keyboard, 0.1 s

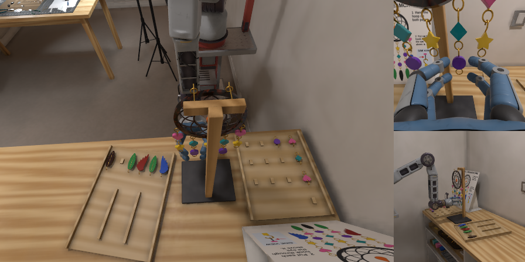R -20 543 280, 6 0 -100, -100 0 -6, 34, tips 18 -25 147, 18 25 147, -18 24 147, -18 -24 147. Base. Camera 1551, -2 83 56, 100 2 0

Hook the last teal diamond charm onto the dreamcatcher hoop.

> w2
